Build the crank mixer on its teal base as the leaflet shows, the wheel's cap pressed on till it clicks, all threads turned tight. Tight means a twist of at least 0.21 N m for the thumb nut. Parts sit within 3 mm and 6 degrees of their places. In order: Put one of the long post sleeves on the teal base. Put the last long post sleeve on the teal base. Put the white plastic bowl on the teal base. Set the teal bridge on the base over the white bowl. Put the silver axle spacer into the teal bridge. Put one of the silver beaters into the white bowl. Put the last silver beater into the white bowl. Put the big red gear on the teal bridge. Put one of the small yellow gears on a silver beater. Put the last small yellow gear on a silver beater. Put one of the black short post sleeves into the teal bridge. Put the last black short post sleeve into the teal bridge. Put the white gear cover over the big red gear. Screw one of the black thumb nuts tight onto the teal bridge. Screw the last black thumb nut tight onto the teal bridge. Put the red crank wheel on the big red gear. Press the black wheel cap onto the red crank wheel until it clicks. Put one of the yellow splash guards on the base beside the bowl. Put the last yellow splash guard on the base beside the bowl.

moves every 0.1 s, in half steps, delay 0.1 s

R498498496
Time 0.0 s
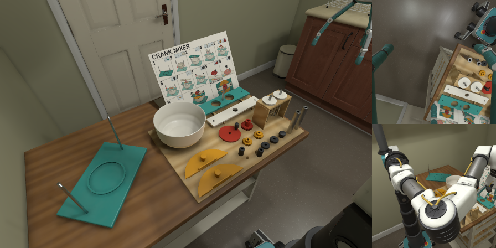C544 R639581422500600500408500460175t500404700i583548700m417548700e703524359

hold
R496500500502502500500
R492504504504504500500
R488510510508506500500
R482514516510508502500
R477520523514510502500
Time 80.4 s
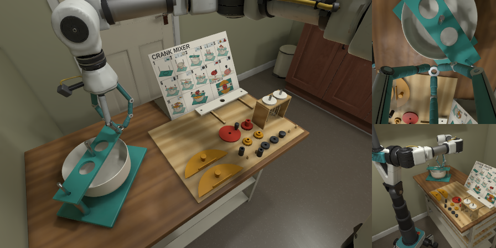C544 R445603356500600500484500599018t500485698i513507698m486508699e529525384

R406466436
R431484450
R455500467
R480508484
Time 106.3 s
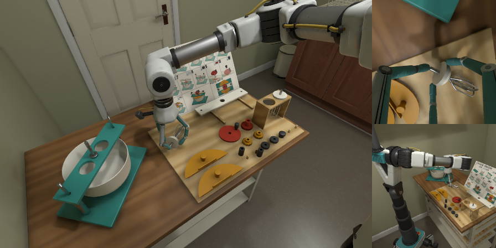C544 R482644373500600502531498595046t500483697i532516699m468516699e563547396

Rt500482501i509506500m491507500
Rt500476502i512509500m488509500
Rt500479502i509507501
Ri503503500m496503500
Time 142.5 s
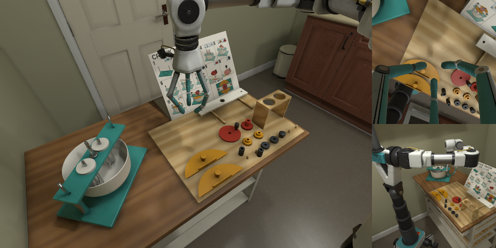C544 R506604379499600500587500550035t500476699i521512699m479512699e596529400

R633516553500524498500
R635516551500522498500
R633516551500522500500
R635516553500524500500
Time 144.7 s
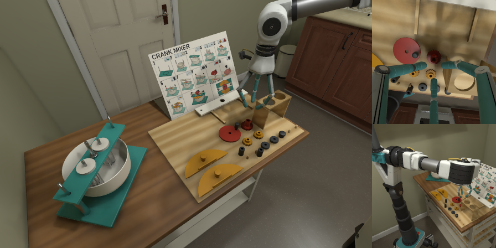C544 R561622401500600500598500519035t500476699i521512699m479512699e643521380

R502550496
R502586496
R500604498
R500600498
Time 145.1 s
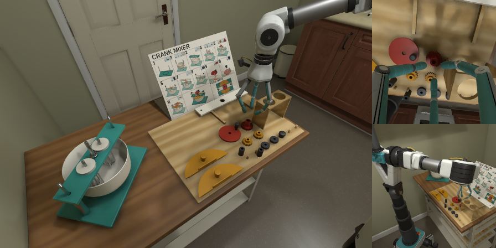C544 R561631401500600500598500519035t500476699i521512699m479512699e641522382

R500582498t500502500i498499500m502499500
R500550498t500508500i493496500m507496500
R502526496t500503500i498499500m502499500
Rt500504499i494497498m506496498
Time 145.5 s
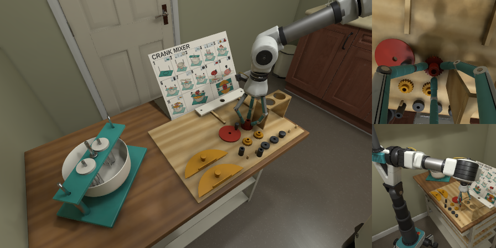C544 R561645401500600500598500519024t500482699i516509699m484509699e635524386

Rt500501500i499499500m501499500
Rt500504501i497498501m503498501
Rt500503501m502499501
Rt500504500i497498500m504498500
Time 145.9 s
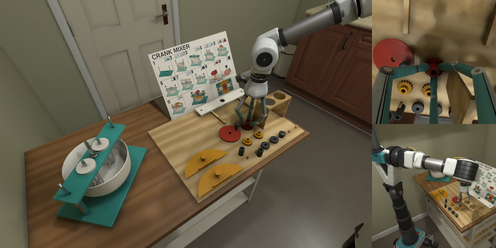C544 R561645401500600500598500519020t500484700i514508699m486508700e635524386

Rt500503499i497498499m504498499
Rt500507497i491495496m508495496
Rt500511496i486492495m513492495
Ri486492494
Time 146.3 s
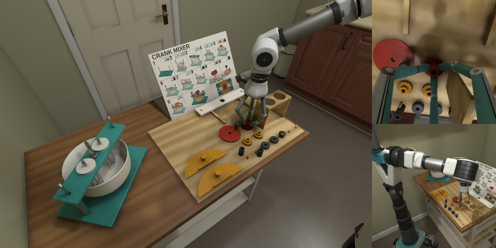C544 R561645401500600500598500519017t500485699i513508699m487507699e635524386

Ri488492495m512492495
hold
hold
hold
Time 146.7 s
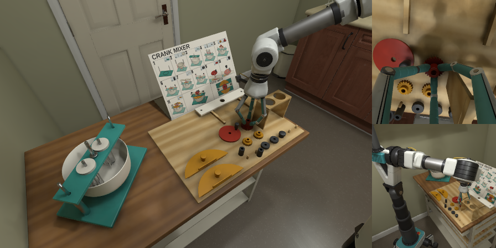C544 R561645401500600500598500519016t500485699i512507699m488507699e635524386

hold
R502470496
R502442496e528496483
R502404496e543492471
R502380496
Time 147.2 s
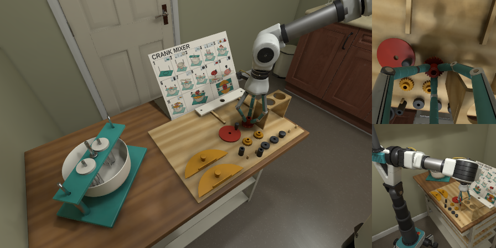C544 R561640401500600500598500519016t500485699i512507699m488507699e637523385

R500364496
R498360494
R482372488
R461390479500498498500
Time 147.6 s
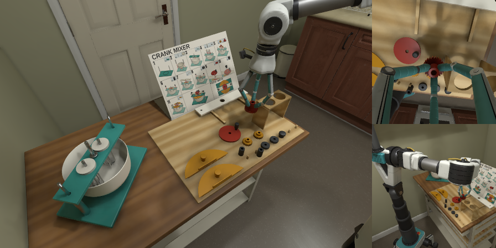C544 R561618401499600500598501519016t500485699i512507699m488507699e644521380

R427422466500496498500
R399450454500492498500
R379470445500490498500
R373480441500490500500
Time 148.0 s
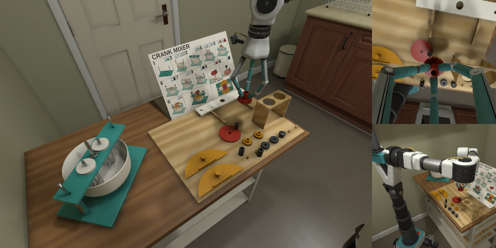C544 R546605395500600500598500522016t500485699i512507699m488507699e634523387

R371482439500490500500
R371482439500490500500
R371480439500490500500e367518545
R373480441500492500500e363512535
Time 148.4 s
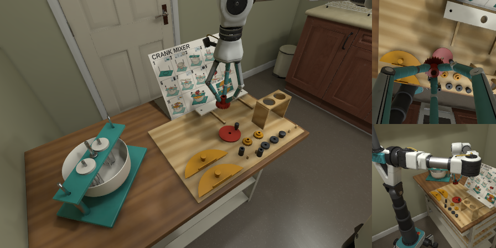C544 R525603386501600500596499528016t500485699i512507699m488507699e612527397

R373480439500492502500e365508525
R375482439500490502500e366504517
R373482439500490502500i489491495m511491495e362506507
R373480441500490502500
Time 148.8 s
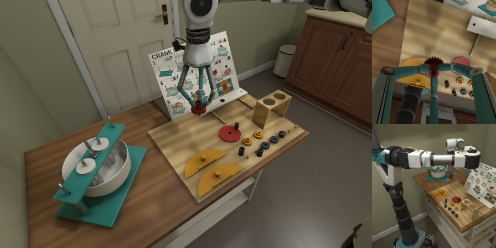C544 R506600378500600500595500532016t500485699i512507699m488507699e594528401

R373482439500490502500
R373482439500490502500
R373482439502490502500
R373480439502490500500
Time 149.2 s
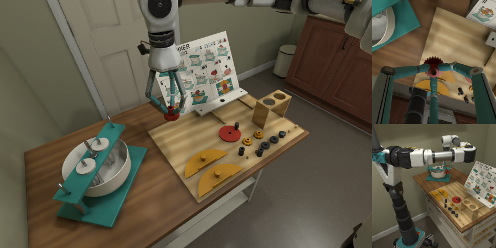C544 R484598368500600500593500538016t500485699i512507699m488507699e569529400

R373480439502490500500
R373480439500492502500
R375482441500492502500
R375482441500490502500
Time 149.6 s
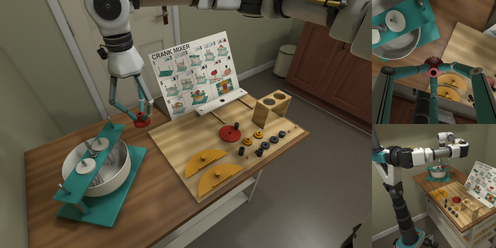C544 R462595359501600500591499542016t500485699i512507699m488507699e546528393

R375482441500490502500
R375480439502490502500
R379482443502490502500
R389484447502492502500
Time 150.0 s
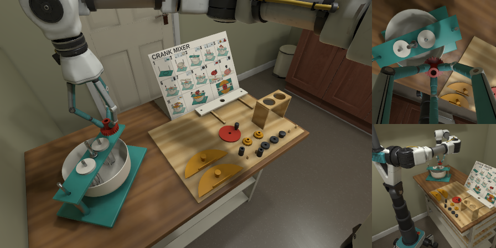C544 R438592349501600500588499548016t500485699i512507699m488507699e521526378

R417500458500494502500
R447512471500496504500
R476514487
hold
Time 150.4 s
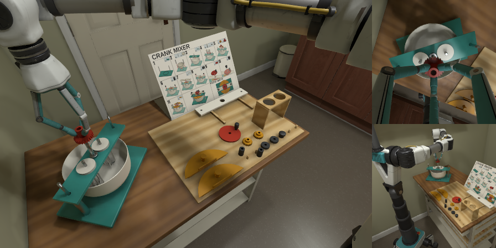C544 R427593344501600500586499551016t500485699i512507699m488507699e512526369

hold
hold
hold
R502500496
R500504496
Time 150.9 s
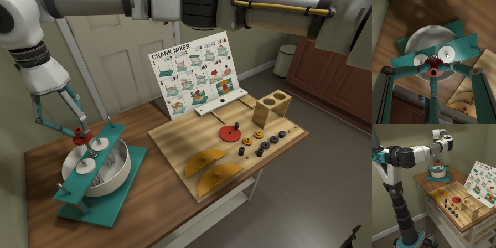C544 R426593344500600500586500551016t500485699i512507699m488507699e512526369

R500510496
R500512498
R502514498
R502512498
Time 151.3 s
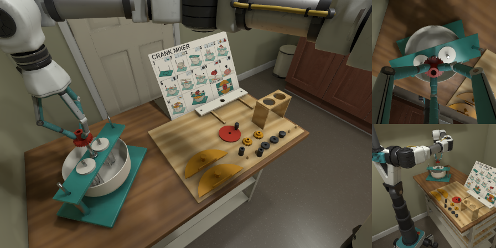C544 R426596344500600500586500551016t500485699i512507699m488507699e512527369

R502512496
R502510496
hold
hold
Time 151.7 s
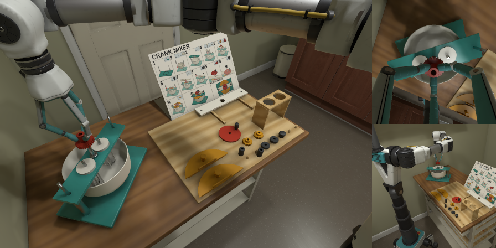C544 R426598344500600500586500551016t500485699i512507699m488507699e512528369

Rm510491496
hold
hold
R502512496
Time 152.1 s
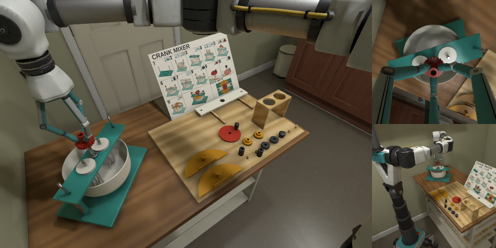C544 R426598344500600500586500551016t500485699i512507699m487506699e512529369

R502528496
R502548496
R500558498
R502556498
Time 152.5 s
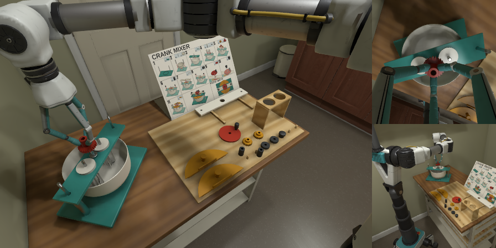C544 R426605344500600500586500551016t500485699i512507699m487506699e512532369

R500544498t500508498i492493497m508493497
R502528496t500503499i497498499m503498499
R502514496t500499500i501500500m499500500
Rt500499500i501501500m499501500
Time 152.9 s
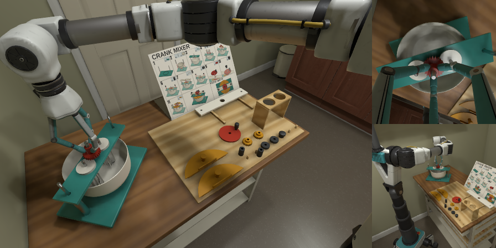C544 R426611344500600500586500551017t500484699i513507699m487507699e512535369

Rt500498500i502501500m498501500
Rt500498500i502501500m498501500
Rt500494500i505502500m495503500
Rt500494500i505503500m495503500
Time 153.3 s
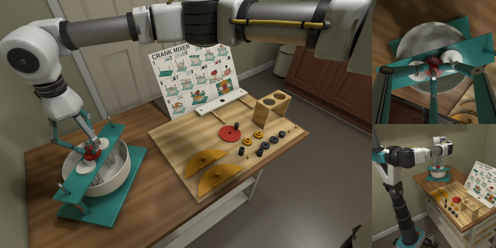C544 R426611344499600500586500551023t500482699i515509699m484508699e512535369

Ri504503500m496503500
Ri503502500m498502500
R500484498
R500458498
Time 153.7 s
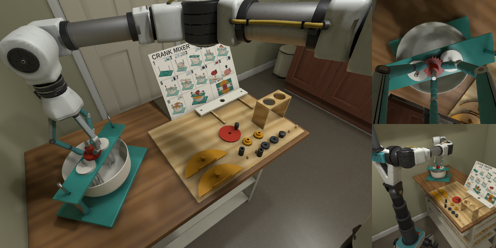C544 R426611344500600500586500551034t500476699i520512699m480512699e512535369

R504434498
R510418498
R530432503t500502500i498499500m502499500
R556460513t500506498i493496498m508495498
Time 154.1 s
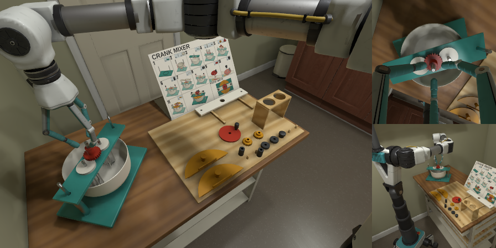C544 R427600344499600500586501551034t500477699i521512699m480512699e513530370

R589496522500500498500t500501500i498499500m502499500
R613520529i501501501m498501501e588510578
R627532533t500497501
R633536535
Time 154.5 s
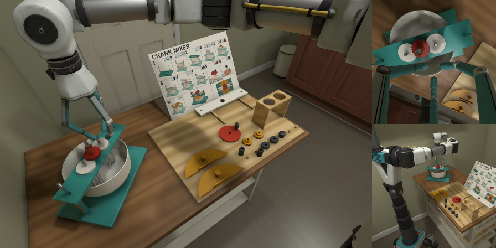C544 R441601348499600500586500551030t500478699i519511699m482511700e522530379

R635536535
R633536533
R633536533
R633536533
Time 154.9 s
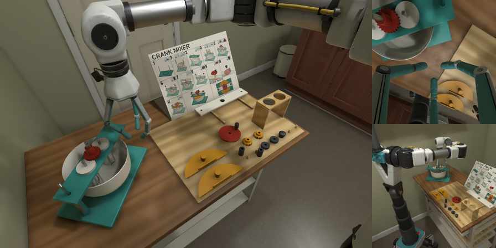C544 R463607354499600500586501551033t500478699i519512700m480511700e541532391

R633536533
R633536533
R633536533
R633536533
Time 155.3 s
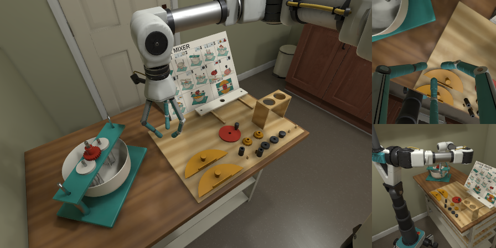C544 R485613360499600500586500551033t500478699i519512700m480511700e562535398

R633536533
R633538535
R633538535
R633536533
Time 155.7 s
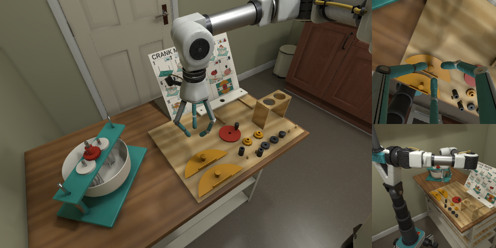C544 R507620366499600500586500551033t500478699i519512700m480511700e585535401

R633536533
R633534533
R633536533
R633536533
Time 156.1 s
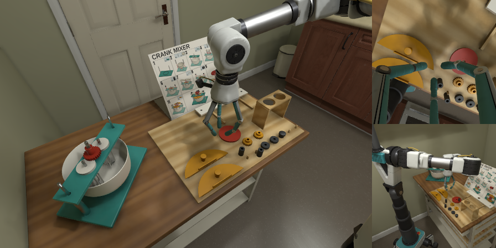C544 R532627372500600500586500551033t500477699i519512700m480511700e614530396

R627540533
R619546531
R597552524e575474462
R562558515
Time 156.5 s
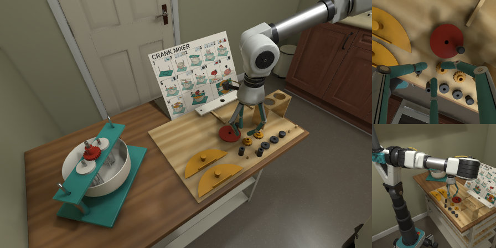C544 R550634377500600500586500551033t500477699i519512700m480511700e629525390

R532550505
hold
R504512500
hold
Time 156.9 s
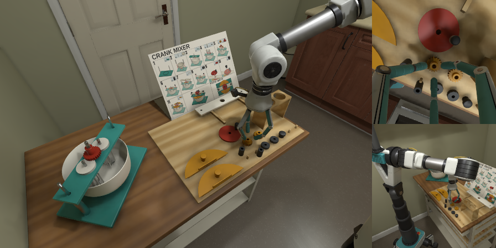C544 R556642379500600500586500551033t500477699i519512700m480511700e633524388

hold
R500498496
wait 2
R500508496
R498516498
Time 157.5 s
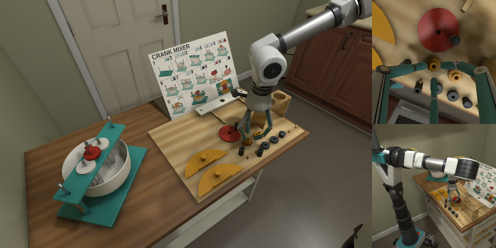C544 R557642379500600500586500551033t500477699i519512700m480511700e633524388

R498526498
R498526498t500502501i497498500m503498500
R500520498t500508501i495497500m505497500
R500512498t500506500m505497500
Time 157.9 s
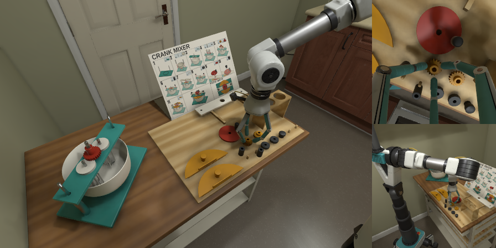C544 R556646379500600500586500551030t500479700i518511700m481511700e630525389

Rt500507500i495497500m505497500
Rt500502499i499499499m502499499
Rt500506498i494496498m506497498
Rt500510497i489494496m511494496
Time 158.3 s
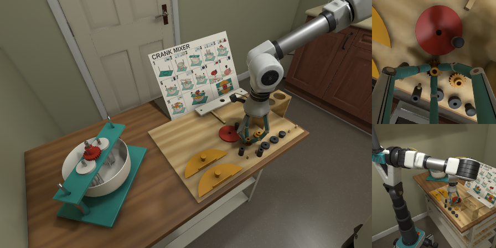C544 R556647379500600500586500551018t500486700i514508699m486508700e630526389

Rt500512496i486492495m514492495
Rm514491495
Rt500509497
Rm514491494
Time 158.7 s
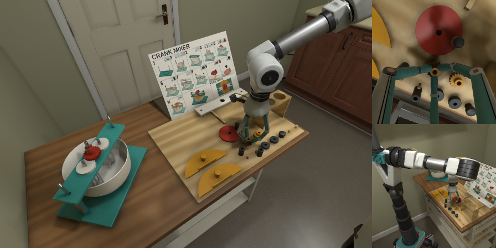C544 R556647379500600500586500551014t500489699i512507699m488508699e630526389

Ri487493495
hold
R500484496
R500458496
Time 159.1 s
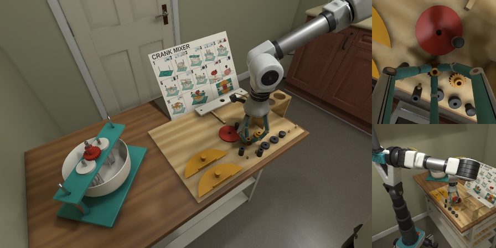C544 R556647379500600500586500551014t500488699i512507699m488508699e630526389

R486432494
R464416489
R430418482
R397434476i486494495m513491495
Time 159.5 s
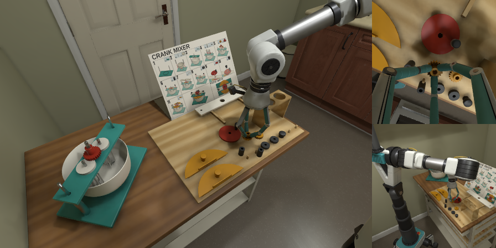C544 R553637378500600500586500551014t500488699i512507699m488508699e632524388

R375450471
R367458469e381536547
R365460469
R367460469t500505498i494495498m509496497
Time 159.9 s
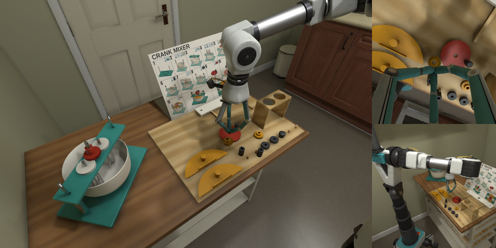C544 R533628374500600500586500551000t500494697i504504696m494502697e617529395

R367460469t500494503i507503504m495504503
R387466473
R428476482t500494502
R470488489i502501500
